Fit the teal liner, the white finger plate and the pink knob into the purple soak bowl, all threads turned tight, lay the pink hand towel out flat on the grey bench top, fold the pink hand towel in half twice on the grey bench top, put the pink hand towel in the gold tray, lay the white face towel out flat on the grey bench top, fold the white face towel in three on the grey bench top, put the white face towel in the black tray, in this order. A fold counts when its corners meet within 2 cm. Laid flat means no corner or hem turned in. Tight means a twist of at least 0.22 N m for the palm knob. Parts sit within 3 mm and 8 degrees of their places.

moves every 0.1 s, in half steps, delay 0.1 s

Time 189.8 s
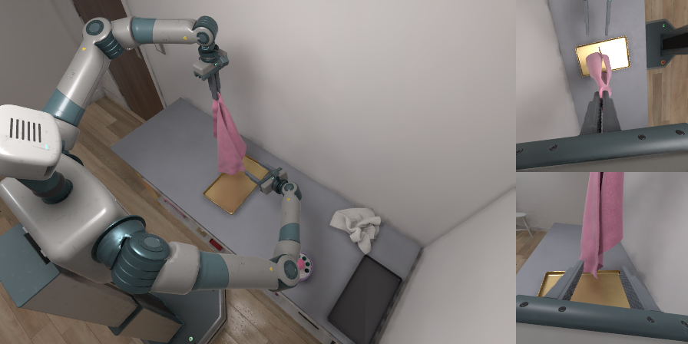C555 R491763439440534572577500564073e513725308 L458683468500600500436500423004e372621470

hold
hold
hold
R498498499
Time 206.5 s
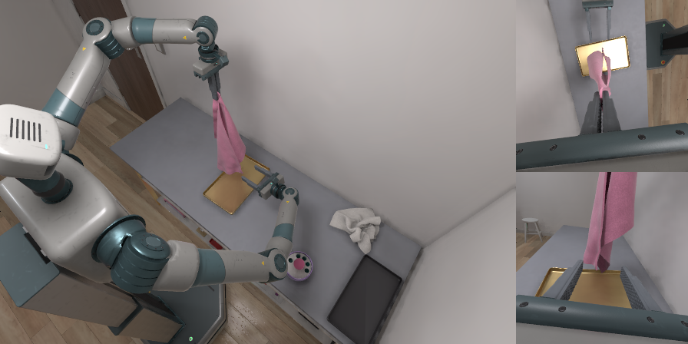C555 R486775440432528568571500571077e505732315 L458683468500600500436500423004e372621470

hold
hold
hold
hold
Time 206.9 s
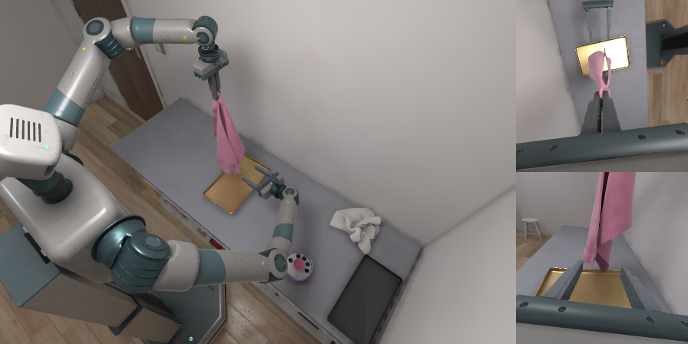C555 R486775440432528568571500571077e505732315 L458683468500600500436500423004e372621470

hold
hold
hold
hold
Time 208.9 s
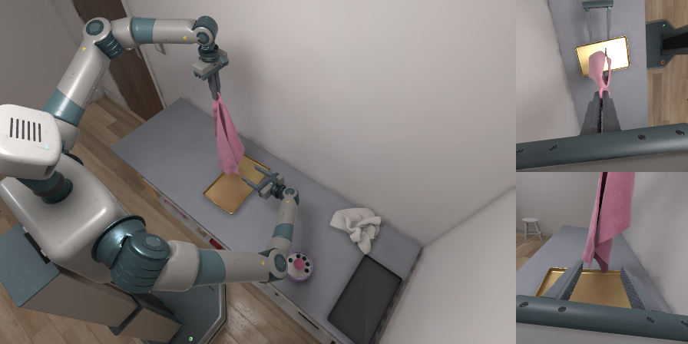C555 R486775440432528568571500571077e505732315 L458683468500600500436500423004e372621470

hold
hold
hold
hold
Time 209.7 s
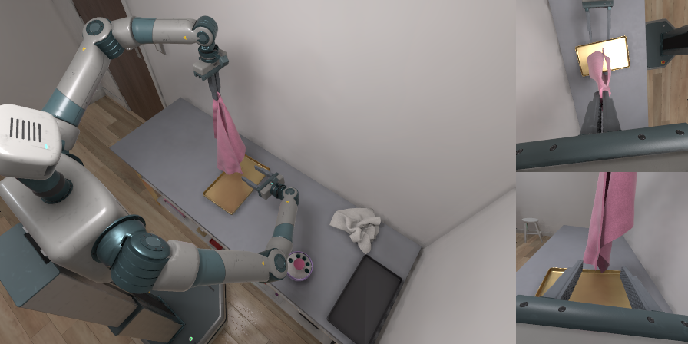C555 R486775440432528568571500571077e505732315 L458683468500600500436500423004e372621470

hold
hold
hold
hold
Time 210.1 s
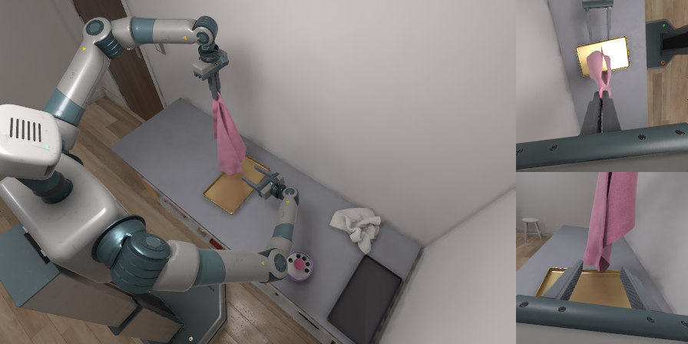C555 R486775440432528568571500571077e505732315 L458683468500600500436500423004e372621470

hold
hold
R479504512
R461512524
R446516536
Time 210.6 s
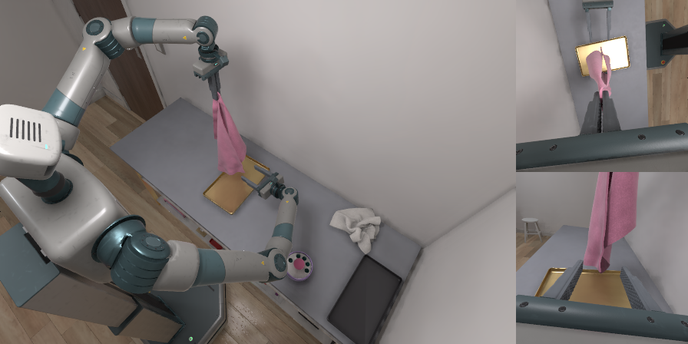C555 R483776441432528568571500571077e504733317 L458683468500600500436500423004e372621470

R444518539500500500500
R444516539
R446516536
R461510524
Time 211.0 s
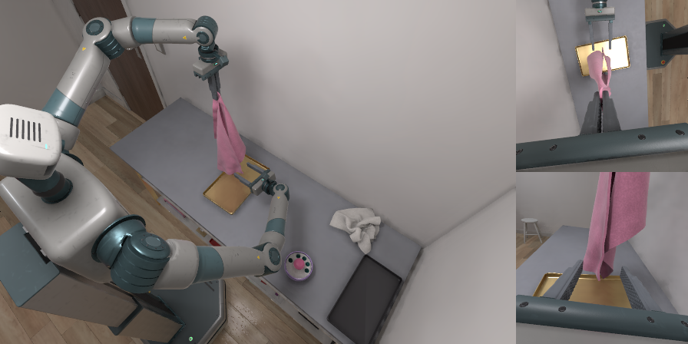C555 R474779448432527568571500571077e500736323 L457683468500600500436500423004e372621470

hold
hold
R497498498
hold
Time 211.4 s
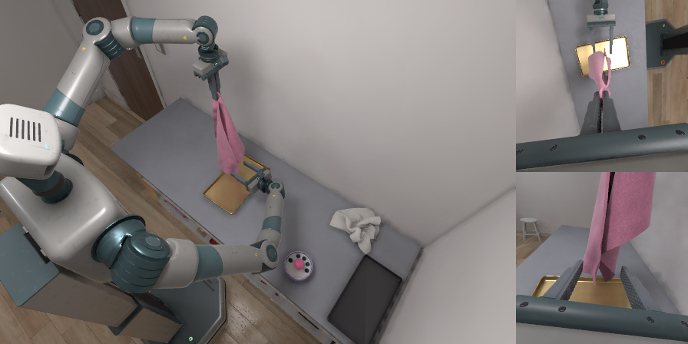C555 R472780450432528568571500571077e498737324 L457683468500600500436500423004e372621470

hold
hold
hold
hold
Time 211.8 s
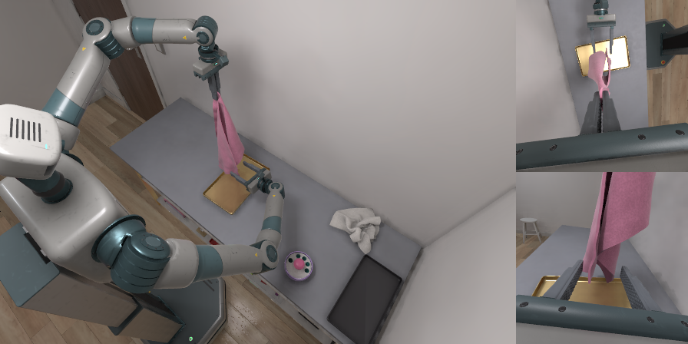C555 R471780450432528568571500571077e498737324 L457683468500600500436500423004e372621470

hold
hold
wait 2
R498498499500500500474
hold
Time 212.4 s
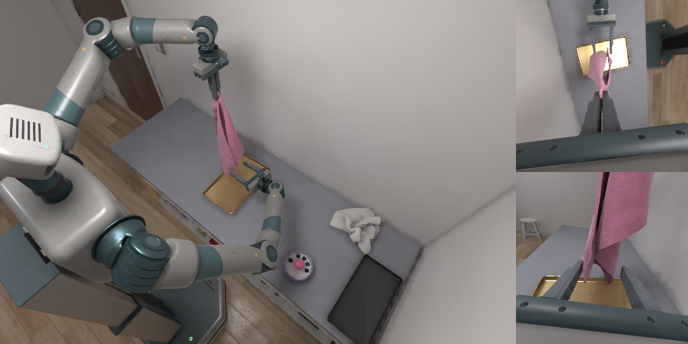C555 R471780450432528568571500571077e498737324 L457683468500600500436500423004e372621470

hold
hold
R498496499500500500475
hold
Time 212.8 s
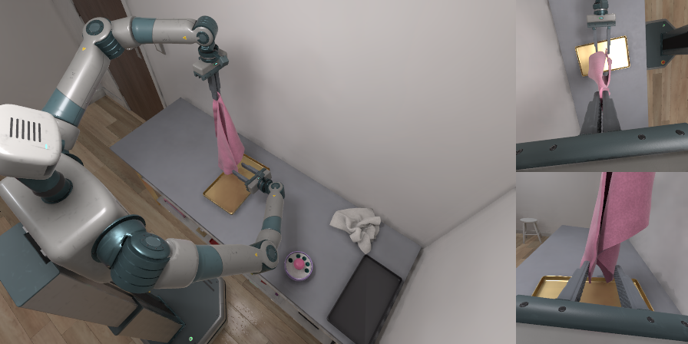C555 R472780450432527568571500571036e498737324 L457683468500600500436500423004e372621470

hold
hold
R498498499500500500475
hold
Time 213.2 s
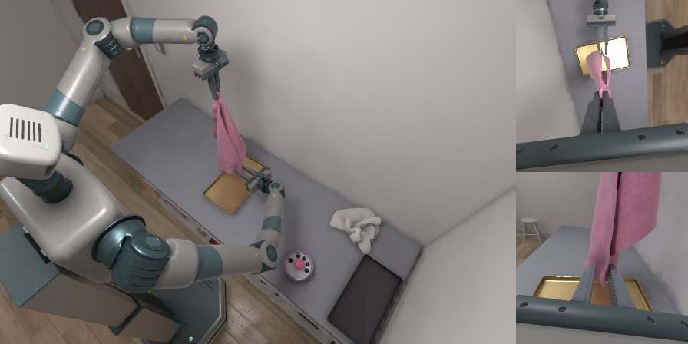C555 R472780450432527568571500571011e498737324 L457683468500600500436500423004e372621470

hold
hold
hold
hold
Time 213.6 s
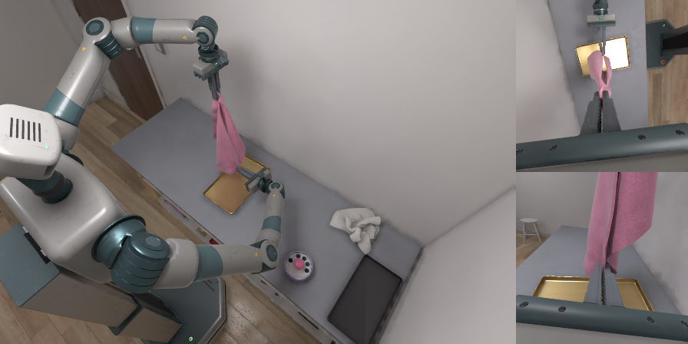C555 R472780450432527568571500571003e498737324 L457683468500600500436500423004e372621470

hold
hold
hold
hold
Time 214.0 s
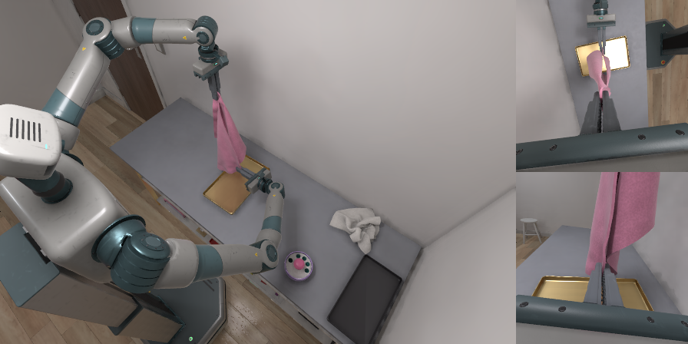C555 R472780450432527568571500571003e498737324 L457683468500600500436500423004e372621470

hold
hold
hold
hold
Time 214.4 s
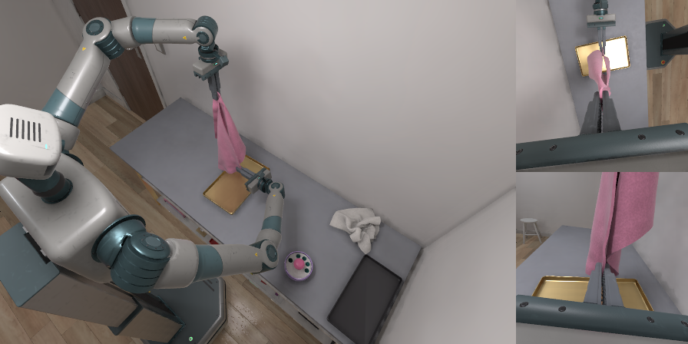C555 R472780450432527568571500571003e498737324 L457683468500600500436500423004e372621470

hold
hold
hold
hold
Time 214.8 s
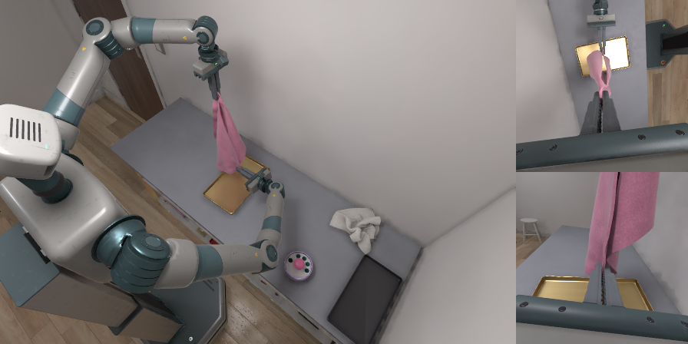C555 R472780450432527568571500571003e498737324 L457683468500600500436500423004e372621470

hold
hold
hold
hold
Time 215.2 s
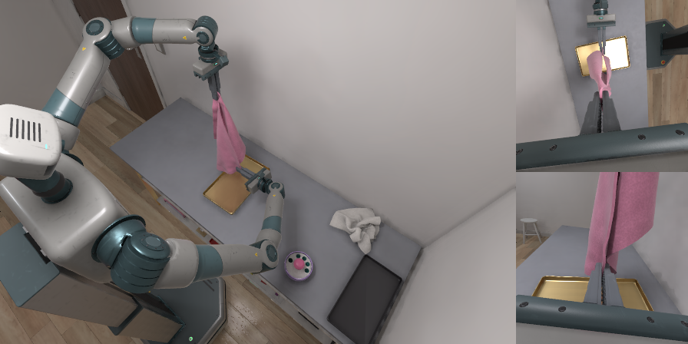C555 R472780450432527568571500571003e498737324 L457683468500600500436500423004e372621470

hold
hold
hold
hold
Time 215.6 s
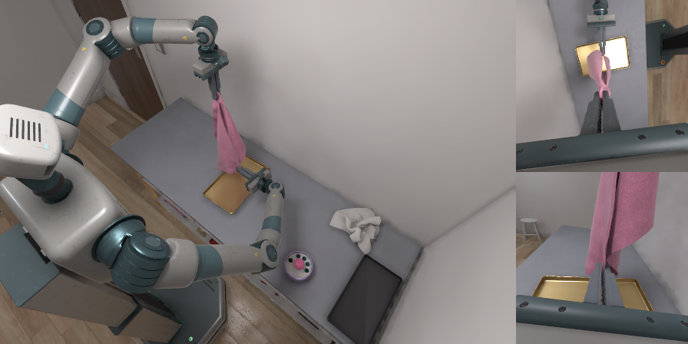C555 R472780450432527568571500571003e498737324 L457683468500600500436500423004e372621470

hold
R505492493496500495500 L494506501
R511486491492500490500e531470497 L493514503
R522478486485498483500 L490526508502500501500
R527474482480498479500 L489532509
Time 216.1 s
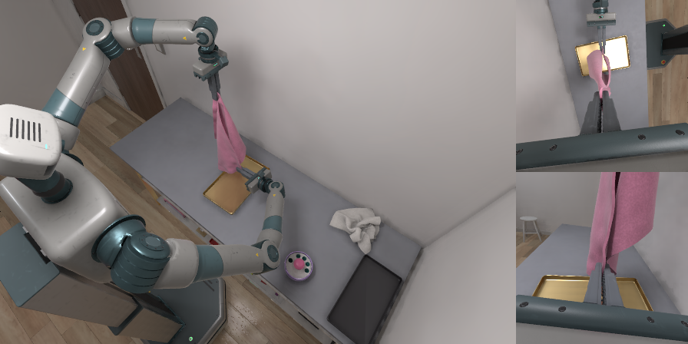C555 R473779449433532567571500571003e503733323 L457685468500600500436500423004e372622470

R531470480480498476500 L486538513503502502500
R533468481478498475500 L485536514503502502500
R534466480478498475500 L485536511503500502500
R532466478477498477500 L485538511503500502500
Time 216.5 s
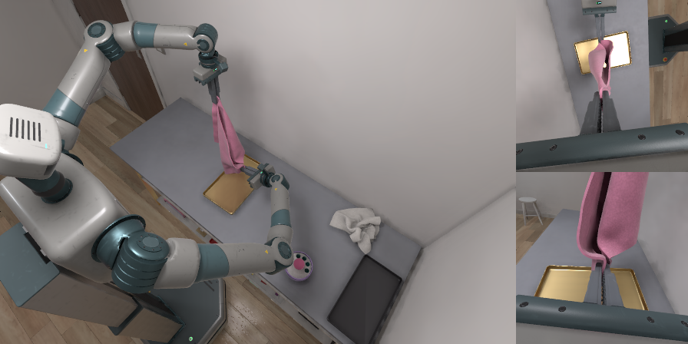C555 R479774447438549562570499571003e514721322 L455692471498600502436500424004e371626472

R532468476477498477500 L485538511503500502500
R532466476477498477500 L485536514502500504500
R533466477478498475500 L487534515502500504500
R533464477478498475500 L488536514
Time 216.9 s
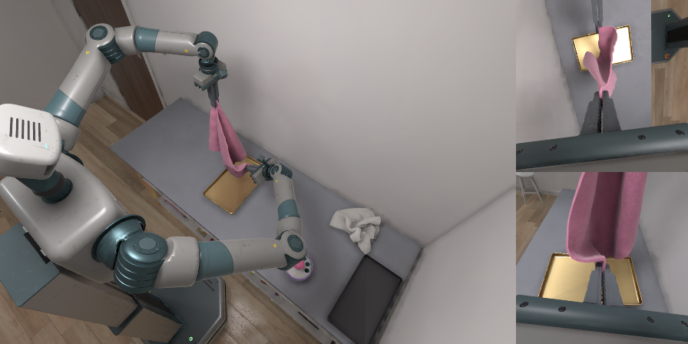C555 R484769443446565554569498572003e521708322 L453698473496600503436500423004e370629473

R535466478478498475500 L486538513503500502500
R535464478475498476500 L485538511503500502500
R535464478475498476500 L485538511503500502500
R536462479477498474500 L486538513503500502500
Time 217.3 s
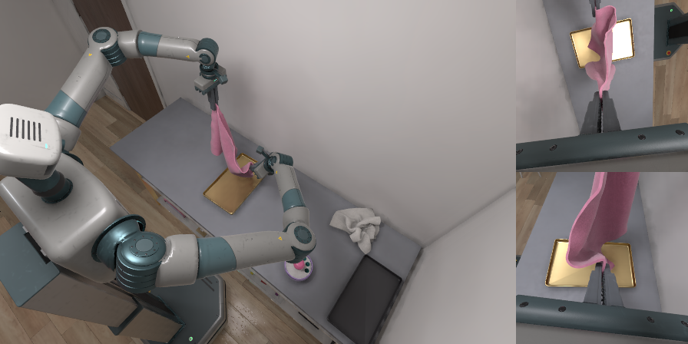C555 R491763439456579543568498573003e526697325 L451705476494600505436500423004e369632474

R535464478478498475500 L486538513
R536462476478498475500 L486538513503500502500e506518502
R534462475477498477500 L486538513
R534460475475496476500 L486538513502500504500
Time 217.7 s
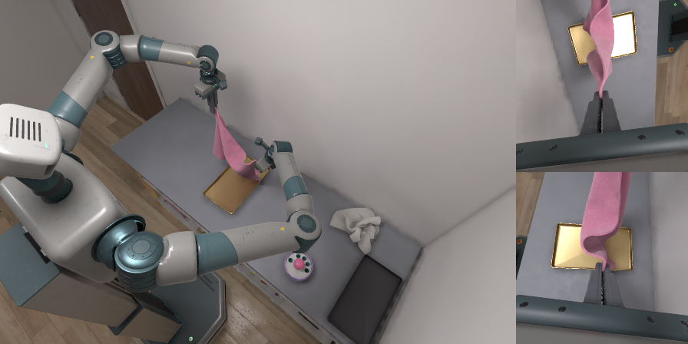C555 R498757435468589532568498574003e528687329 L449713478493600506436500423004e369635475

R536460476475496476500 L486538513
R538460477477498474500 L485540514503500502500
R538462477478498475500 L485538514503500502500
R536462476478498475500 L486536513503500502500
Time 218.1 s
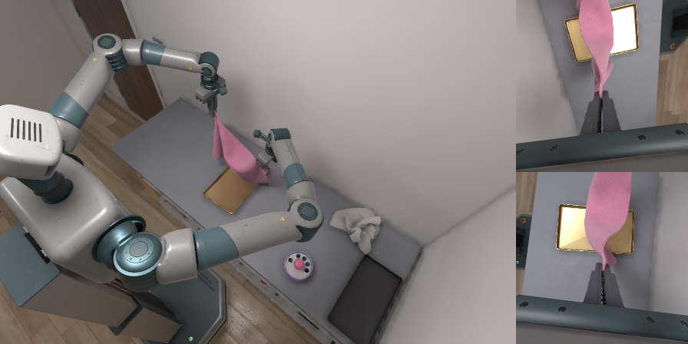C555 R505750431482597518566498575003e528678335 L447720481491599508436500423004e369639476

R534460475478498475500 L486536513503500502500
R537458475478498475500 L486538513503500502500
R536456476478498475500 L486538513503502502500
R536458476477498477500 L486538513503502502500
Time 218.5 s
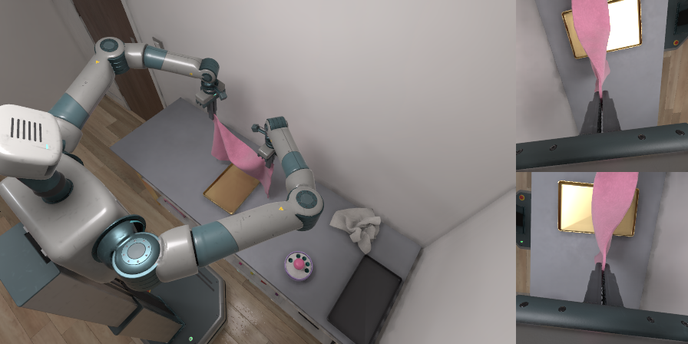C555 R511744427496600506565498576003e528670340 L445727484489599509436500423004e368643477

R533460477477498477500 L486534513503500502500
R529464479480500479500 L488528511
R521470483485500483500 L492522509502500501500
R516478487489500488500 L493516507
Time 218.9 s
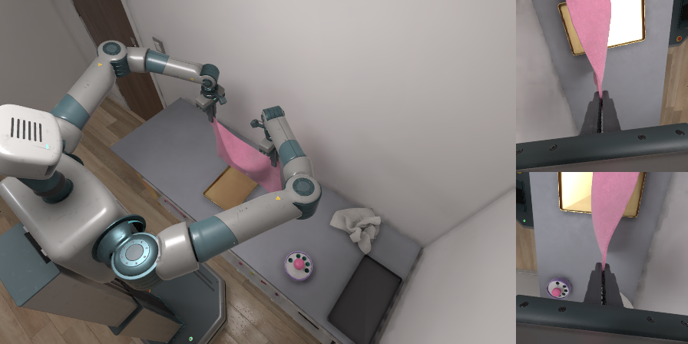C555 R517737424509599493565500576003e526663345 L443733486488599511436501423004e368646477

R508486491493498493500
L497502501
L497500498502500501500
hold
